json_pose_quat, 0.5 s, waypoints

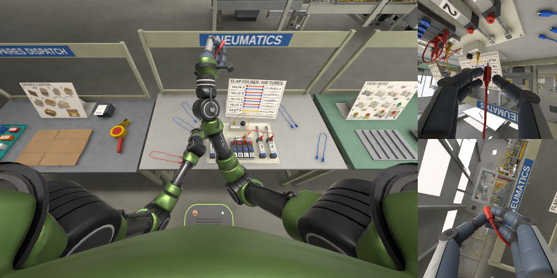R 629 -34 675, 94 -33 12, -2 -39 -92, 0, tips 0 -8 143, 12 14 147, -12 3 144. L 593 -4 201, 65 -54 -54, 64 77 0, 15, tips 0 17 145, 12 -15 147, -12 -15 147. Base. Head 0 60. Camera 100 1 937, 50 0 -87, 0 -100 0
{"right": {"position": [0.629, -0.034, 0.675], "rotation": [0.309, -0.479, 0.459, -0.682], "gripper": 0.000, "thumb": [0.000, -0.008, 0.143], "index": [0.012, 0.014, 0.147], "middle": [-0.012, 0.003, 0.144]}, "left": {"position": [0.593, -0.004, 0.201], "rotation": [0.453, 0.299, 0.824, -0.165], "gripper": 0.015, "thumb": [0.000, 0.017, 0.145], "index": [0.012, -0.015, 0.147], "middle": [-0.012, -0.015, 0.147]}, "base": [0.000, 0.000, 0.000], "head": [0.002, 1.046]}

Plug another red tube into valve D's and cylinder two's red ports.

{"right": {"position": [0.629, -0.033, 0.675], "rotation": [0.311, -0.479, 0.459, -0.681], "thumb": [0.000, 0.004, 0.137], "index": [0.012, -0.001, 0.141], "middle": [-0.012, -0.005, 0.141]}, "left": {"position": [0.593, -0.005, 0.200], "rotation": [0.455, 0.302, 0.822, -0.159], "gripper": 0.007, "thumb": [0.000, 0.015, 0.145], "index": [0.012, -0.011, 0.146], "middle": [-0.012, -0.007, 0.147]}}
